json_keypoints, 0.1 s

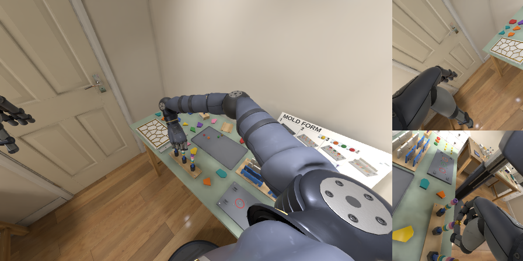R 521 -198 148, 0 -1 -100, -100 7 0, 2, tips 18 34 106, 19 58 107, 6 44 70, -10 40 62, -21 40 56. L 549 218 439, 0 0 -100, -100 0 0, 96, tips 15 12 123, 21 -106 124, 4 -106 125, -13 -107 122, -28 -104 102. Base. Head -31 44. Camera 121 -41 668, 62 -37 -69, -51 -86 0
{"right": {"points": [520.9, -197.3, 267.9, 532.1, -198.8, 147.9, 510.0, -197.2, 147.9], "thumb": [17.8, 33.6, 105.6], "index": [18.7, 57.9, 107.4], "middle": [5.9, 43.8, 70.1], "ring": [-10.0, 40.1, 62.2], "little": [-20.9, 39.6, 56.0]}, "left": {"points": [549.1, 217.8, 558.5, 490.9, 217.6, 438.6, 606.9, 217.7, 438.4], "thumb": [15.1, 12.0, 123.1], "index": [21.1, -105.7, 124.2], "middle": [4.0, -106.2, 125.3], "ring": [-12.6, -106.9, 121.5], "little": [-28.1, -104.4, 102.2]}, "base": [0.0, 0.0, 0.000], "head": [-0.538, 0.759]}

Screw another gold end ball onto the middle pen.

{"right": {"points": [522.1, -198.1, 267.5, 530.6, -203.8, 147.6, 513.2, -193.7, 147.5], "thumb": [18.5, 36.4, 104.2], "index": [19.3, 54.0, 105.9], "middle": [5.9, 43.8, 67.1], "ring": [-10.0, 40.1, 59.9], "little": [-21.0, 39.3, 54.5]}, "left": {"points": [548.9, 216.8, 558.7, 490.7, 216.7, 438.8, 606.7, 216.8, 438.7]}, "head": [-0.535, 0.760]}
